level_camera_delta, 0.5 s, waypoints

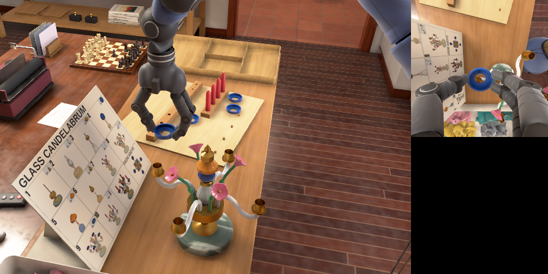R -84 598 847, 0 100 1, 97 0 -25, 46, tips 0 -35 177, 15 34 178, -15 34 178. Base. Camera 861, 2 59 80, 100 -3 0

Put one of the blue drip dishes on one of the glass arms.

R527451337500499500485t500510498i500492498m500492498 B500500500
